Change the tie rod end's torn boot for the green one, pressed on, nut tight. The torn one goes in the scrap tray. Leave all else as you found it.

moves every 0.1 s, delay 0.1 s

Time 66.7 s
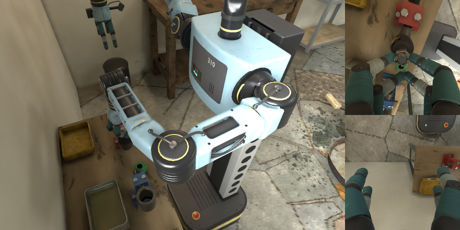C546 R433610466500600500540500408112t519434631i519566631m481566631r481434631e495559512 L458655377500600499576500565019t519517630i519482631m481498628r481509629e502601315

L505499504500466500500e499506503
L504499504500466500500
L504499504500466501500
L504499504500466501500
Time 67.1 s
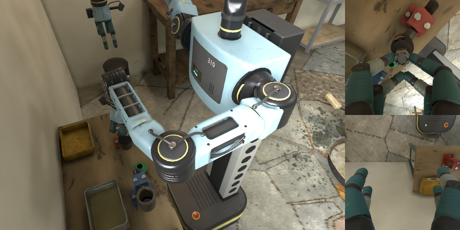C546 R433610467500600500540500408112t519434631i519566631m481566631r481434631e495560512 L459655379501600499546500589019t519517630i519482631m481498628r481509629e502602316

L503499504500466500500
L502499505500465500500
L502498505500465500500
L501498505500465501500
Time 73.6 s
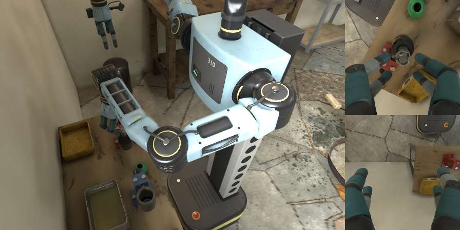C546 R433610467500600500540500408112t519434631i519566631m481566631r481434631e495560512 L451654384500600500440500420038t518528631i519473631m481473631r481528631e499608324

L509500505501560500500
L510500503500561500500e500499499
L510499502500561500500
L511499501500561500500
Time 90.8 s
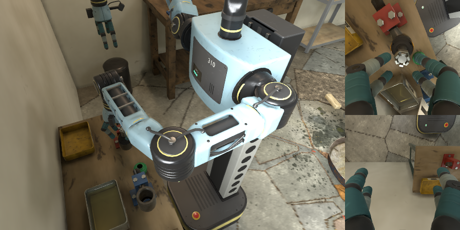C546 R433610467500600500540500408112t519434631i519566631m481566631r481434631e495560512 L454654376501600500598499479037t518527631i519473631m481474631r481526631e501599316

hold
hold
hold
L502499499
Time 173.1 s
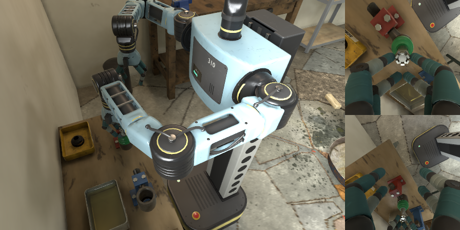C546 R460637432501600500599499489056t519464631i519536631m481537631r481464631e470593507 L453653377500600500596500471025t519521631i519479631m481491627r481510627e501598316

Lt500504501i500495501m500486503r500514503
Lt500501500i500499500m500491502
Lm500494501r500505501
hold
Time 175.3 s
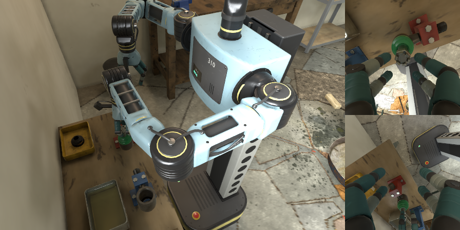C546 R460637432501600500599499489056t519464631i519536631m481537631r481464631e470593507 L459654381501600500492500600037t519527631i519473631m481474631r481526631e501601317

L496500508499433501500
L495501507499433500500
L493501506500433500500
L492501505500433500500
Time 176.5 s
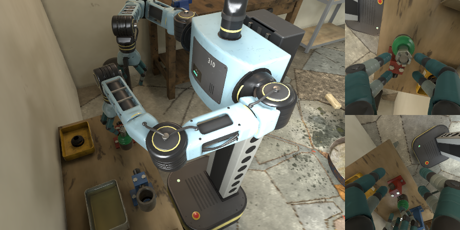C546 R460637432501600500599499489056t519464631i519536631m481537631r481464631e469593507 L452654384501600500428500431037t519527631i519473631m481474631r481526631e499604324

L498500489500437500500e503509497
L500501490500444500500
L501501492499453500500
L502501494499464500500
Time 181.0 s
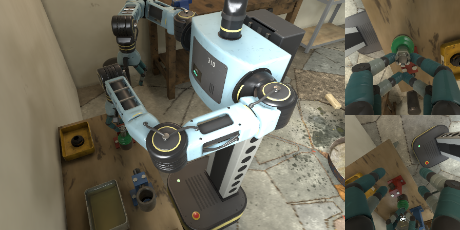C546 R460637432501600500599499489056t519464631i519536631m481537631r481464631e470593507 L455655385500600500400500496018t519517630i519483630m481495627r481506627e499603323

L509499499500543500500
L508499498500543500500
L508498498500543500500
L507498497500543500500
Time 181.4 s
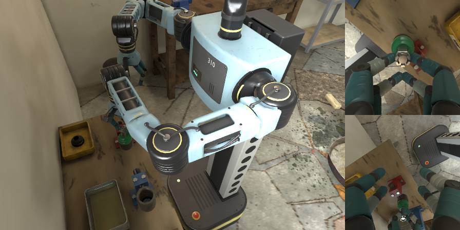C546 R460637432501600500599499489056t519464631i519536631m481537631r481464631e470593507 L457655385500600500412500548018t519517630i519483630m481495627r481506627e499602321

L507498496500543500500
L506498496500542500500t499486495i501525488m500512493r500488493
L506498495500542500500
L505498494500542500500
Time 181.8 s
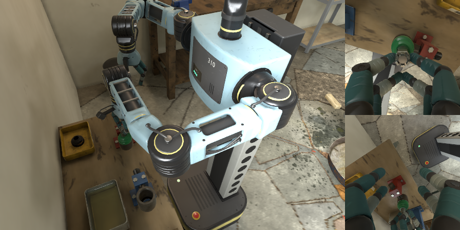C546 R460637432501600500599499489056t519464631i519536631m481537631r481464631e470593507 L459655383500600500444500583018t519517630i519483630m481495627r481506627e500601319

L505498494500543500500i501524489m500512494r500488494
L504499494500543500500i501524489m500511494
L503499493500543500500t500487495i501524489r500489494
L502499493500543500500i501524489
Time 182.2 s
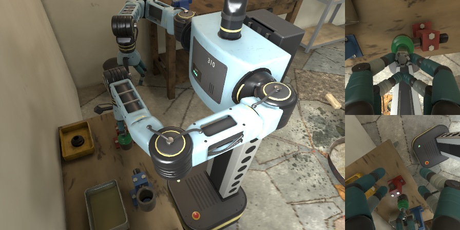C546 R460637432501600500599499489056t519464631i519536631m481537631r481464631e470593507 L459655381500600500483500598018t518517630i519483630m481495627r481506627e501601318

L502499493500543500500
L501499493500543500500
L500499493501543500500t500488496i501523490m500510495r500490495
L499499493501543500500
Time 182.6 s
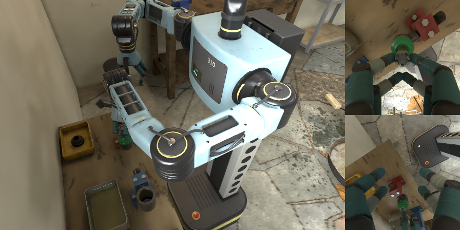C546 R460637432501600500599499489056t519464631i519536631m481537631r481464631e470593507 L459655379500600500536500593018t519517630i519483630m481495627r481506627e502600316

L498499493500542500500
L497499494500542500500
L497499495500543500500i501522490m500509495
L497498495500543500500t500488496i501521490r500491495
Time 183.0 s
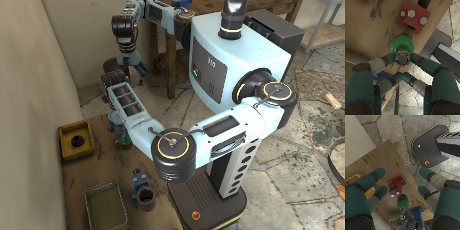C546 R460637432501600500599499489056t519464631i519536631m481537631r481464631e470593507 L458655377501600500571500571018t519517630i519483630m481494627r481506627e502599315

L496498496500543500500i501521491r500491496
L496498497500543500500t500489496i501521491m500508496
L496499497501543500500
L496499498501543500500
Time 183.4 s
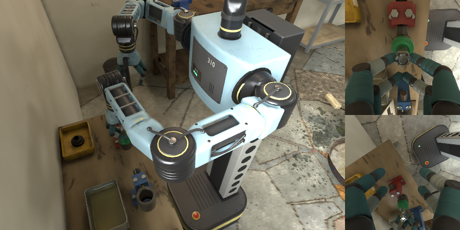C546 R460637432501600500599499489056t519464631i519536631m481537631r481464631e470593507 L456655376501600499595500530018t519518630i519483630m481494627r481506627e502599315

L496499499501540501500i501520491r500492496
L496499500500536501500i501520491m500507496
L497499500500530500500i501520491
L498499500500523500500i501520491
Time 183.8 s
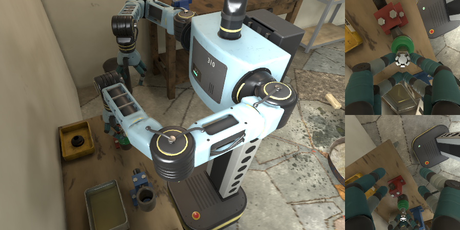C546 R460637432501600500599499489056t519464631i519536631m481537631r481464631e470593507 L454655376500600500599500486018t519518630i519483630m481494627r481506627e502598316

L499499499500516500500
hold
hold
hold
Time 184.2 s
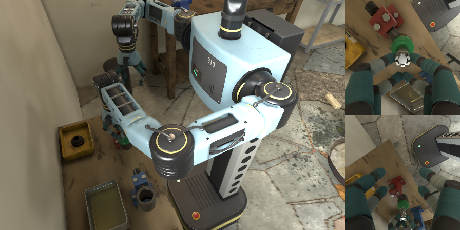C546 R460637432501600500599499489056t519464631i519536631m481537631r481464631e470593507 L453655376500600500595500469018t519518630i519483630m481494627r481506627e501598316

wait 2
Lt500495498i501511496m500504498r500496498
Lt499500500i500499500m500500501r500501500
Lt500502500i500498500m500498500r500502500
Lt500504500i500496500m500496500r500504500
Lt500509500i500492500m500487501r500513502
L501499500i500491500m500485502r500515502
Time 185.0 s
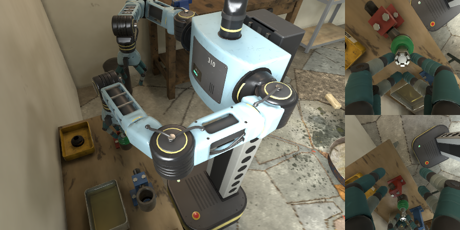C546 R460637432501600500599499489056t519464631i519536631m481537631r481464631e470593507 L453655376500600500595500469025t519521630i519479631m481491627r481509627e501598316

Lt500504501i500495501m500486503r500514503
Li500498500m500491502r500509502
Lr500506501
Lm500497501r500503501
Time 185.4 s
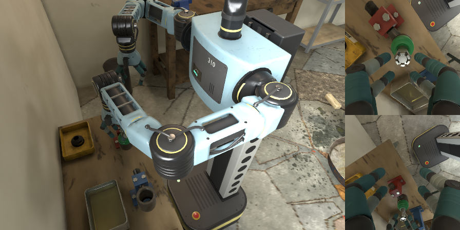C546 R460637432501600500599499489056t519464631i519536631m481537631r481464631e470593507 L453655376500600500595500469037t519527631i519473631m481476630r481524630e501598316

hold
hold
L502500500500496500500m500499500r500501500
L503500500500490500500
L505500499500480500500
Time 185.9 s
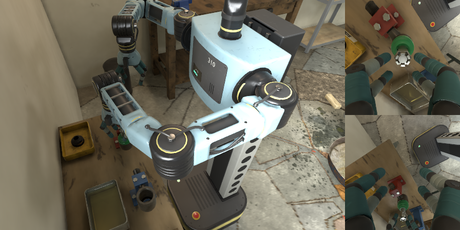C546 R460637432501600500599499489056t519464631i519536631m481537631r481464631e470593507 L453655376500600500596500471037t519526631i519473631m481474631r481526631e501598317

L507500499500469500500
L509499500500458500500
L511499501500447500500
L511499502500440501500
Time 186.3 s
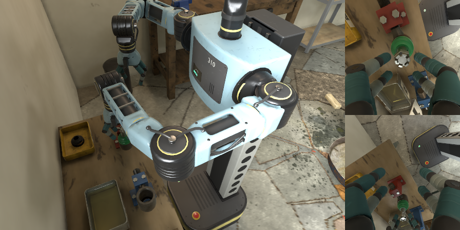C546 R460637432501600500599499489056t519464631i519536631m481537631r481464631e470593507 L455655376501600500599499514037t519526631i519473631m481474631r481527631e502598315

L511500504500436501500e501507499
L510500505500434500500
L509500507500433500500
L507500508500433500500
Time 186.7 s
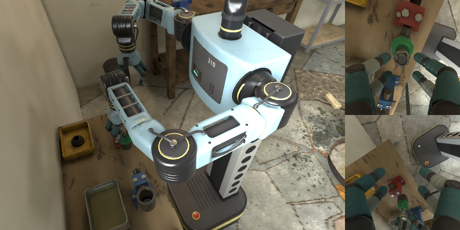C546 R460637432501600500599499489056t519464631i519536631m481537631r481464631e470593507 L458655378500600500571500570037t519526631i519473631m481474631r481527631e502600315

L505500510500433500500
L503499510500433500500
L502499510500433500500
L500499510500433500500
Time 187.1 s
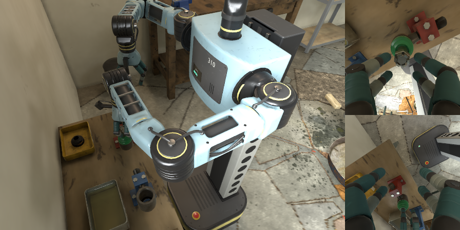C546 R460637432501600500599499489056t519464631i519536631m481537631r481464631e470593507 L459655381501600500494500600037t519526631i519473631m481474631r481527631e501601317

L498499510500433500500
L496499509500433500500
L495499508500433500500
L494500506499433500500
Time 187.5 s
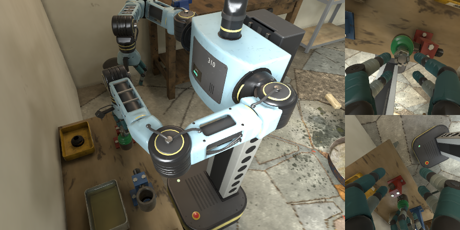C546 R460637432501600500599499489056t519464631i519536631m481537631r481464631e470593507 L458655384501600500434500575037t519526631i519473631m481474631r481527631e500602320

L492500504499433500500
L491500502499434501500
L490500499500434501500
L491500498500433501500
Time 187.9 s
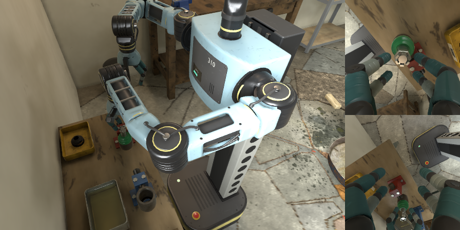C546 R460637432501600500599499489056t519464631i519536631m481537631r481464631e470593507 L455655385501600500401501510037t519526631i519473631m481474631r481527631e499603323

L491499497500433500500
L492499495500433500500
L493499493500433500500
L494500492500433501500e501507500
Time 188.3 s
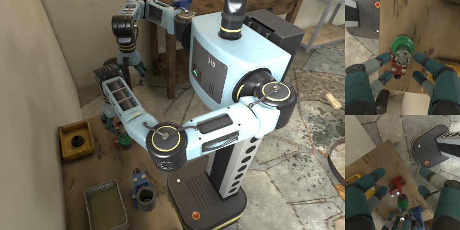C546 R460637432501600500599499489056t519464631i519536631m481537631r481464631e470593507 L452655384501600500426501432037t519526631i519473631m481474631r481527631e499604324

L496499490500433501500e502508498
L498499490500437500500
L500499490500444500500
L501499492500454500500
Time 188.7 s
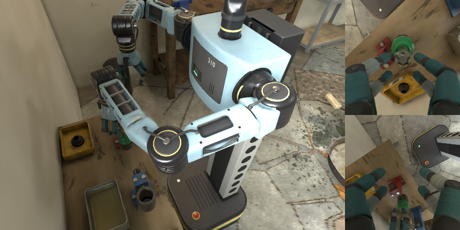C546 R460637432501600500599499489056t519464631i519536631m481537631r481464631e470593507 L450655382500600500481500402037t519526631i519473631m481474631r481527631e499606323

L502500494500464500500
L502501496500475500500
hold
hold
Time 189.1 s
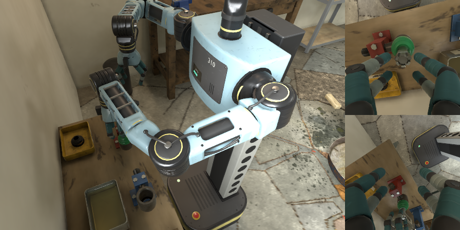C546 R460637432501600500599499489056t519464631i519536631m481537631r481464631e470593507 L450655380500600500521500402037t519526631i519473631m481474631r481527631e500608322

hold
L501499499
hold
Lt500494500i500505500m500506500r500494500
Li500511500m500510500r500489500
Lt500494500m500506500r500493500
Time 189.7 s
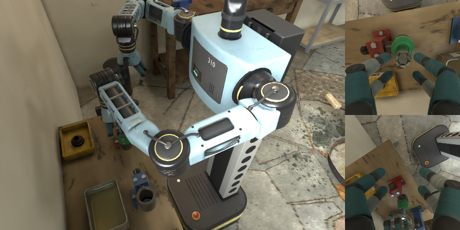C546 R460637432501600500599499489056t519464631i519536631m481537631r481464631e470593507 L450655380500600500523500403032t519524631i519475631m481476631r481524631e500608322

Lt500494500i500504500m500505500r500495500
Lt500498500m500501500
Lt500492497i500511496m500512496r500488496
Lt500484493i500525489m500524489r500476489
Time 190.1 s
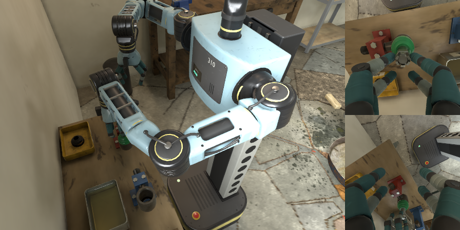C546 R460637432501600500599499489056t519464631i519536631m481537631r481464631e470593507 L450655380500600500523500403022t519519632i519481631m481482631r481518631e500608322

Lt500479490i500531484m500529484r500471484
Lt500482492i500528486m500519490r500481490
Lt500482493i500527487m500514493r500486493
Lt500484494i500524489m500512495r500488495
Lt500485494i500523490m500510495r500490495
Lt500486495i500521491m500508496r500491496
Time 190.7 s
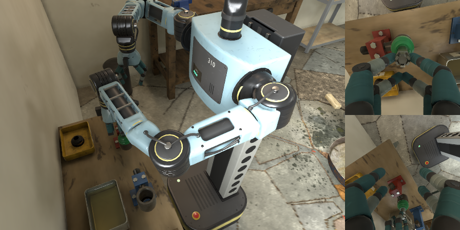C546 R460637432501600500599499489056t519464631i519536631m481537631r481464631e470593507 L450655380500600500523500403018t519518631i519483631m481494627r481506627e500608322

Lt500488496i500519493m500507497r500493497
Lt500489497i500517494m500505498r500495498
L501499500500502500500t500490497i500515495m500503499r500496499
L501499501500506500500t500491497i500514495m500502499r500497499
L501499502500512500500t500492498i500512496m500501500r500499500
L501499503500519500500t500493498i500510497m500499501r500501500
L501499504500527500500t500494498i500508497m500498500r500502500
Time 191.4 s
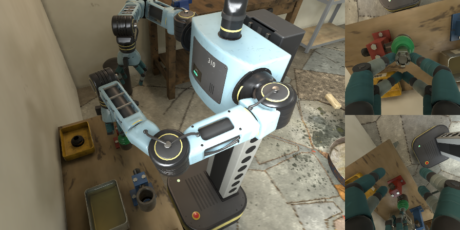C546 R460637432501600500599499489056t519464631i519536631m481537631r481464631e470593507 L450655380500600500515500401019t519518631i519483631m481493628r481506628e500608322

L502499505500534500500t500495499i500507498m500497501r500503501
L502499506500539500500t500496499i500506498m500496501r500504501
L503499506500541500500t500495499i500507498m500498501r500502501
L504500506500542500500
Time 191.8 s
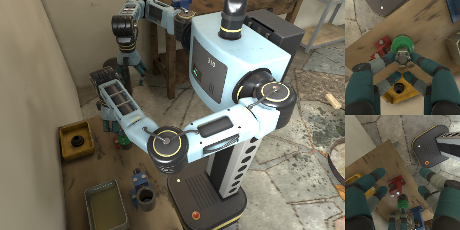C546 R460637432501600500599499489056t519464631i519536631m481537631r481464631e470593507 L450655382501600500472500404020t519518631i519482631m481489629r481510629e499606324

L505500506500542500500t500494498i500508497m500501500r500499500
L505500506500542500500
L506500505500542500500t500495498r500500499
L507499505501542500500i500507498m500499500r500501500
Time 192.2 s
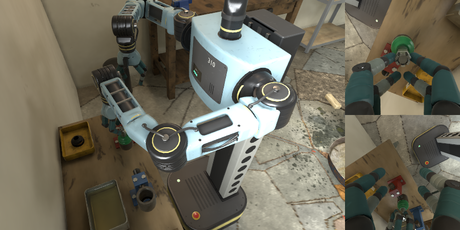C546 R460637432501600500599499489056t519464631i519536631m481537631r481464631e470593507 L451655384500600500436500424019t519518631i519482631m481490629r481509629e499605324

L507499504501542500500m500499500
L508499503501542500500t499492498i500510497m500503499r500497499
L508499503500543500500t499490497i500514495m500507497r500493497
L508499502500543500500t499489496i500515494m500508497r500492497
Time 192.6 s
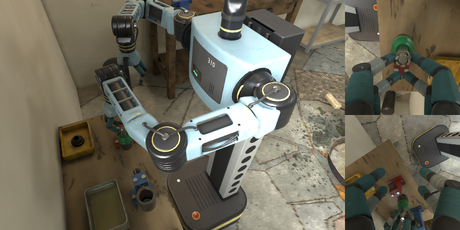C546 R460637432501600500599499489056t519464631i519536631m481537631r481464631e470593507 L453655385501600500406501467019t519518631i519483631m481492628r481508628e499604324

L509499502500543500500t500491497i500514495m500504498r500496498
L509499501500542500500t500492498i500512496m500501500r500499500
L509499500500542500500t500493498i500511496m500499500r500501500
L509499499500542500500t500494498i500510497r500501501
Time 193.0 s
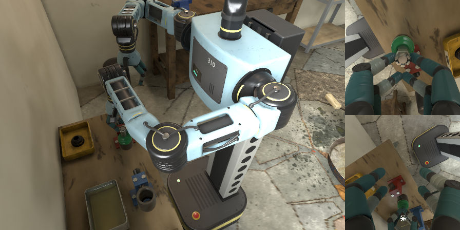C546 R460637432501600500599499489056t519464631i519536631m481537631r481464631e470593507 L455655385500600500400501509019t519518631i519483631m481493628r481507628e499603323

L509499498500542500500i500509497m500498500r500502500
L508499497500542500500t500495499i500508498m500498501r500502501
L507500496501543500500
L507500496501543500500t499493498i500510497m500501500r500499500
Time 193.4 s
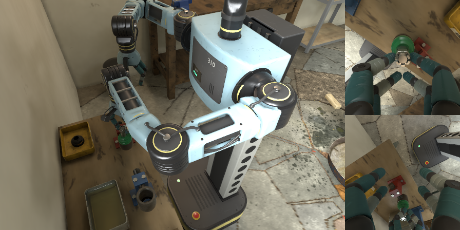C546 R460637432501600500599499489056t519464631i519536631m481537631r481464631e470593507 L457655385500600500415500553019t519518631i519482631m481491628r481509628e499602321

L507500495500543500500m500501500r500499500
L506500494500542500500t499495498i501509497m500499500r500501500
L505500494500542500500t500496499i501507498m500497501r500503501
L505499494500542500500t500497499i501506498m500496501r500504501
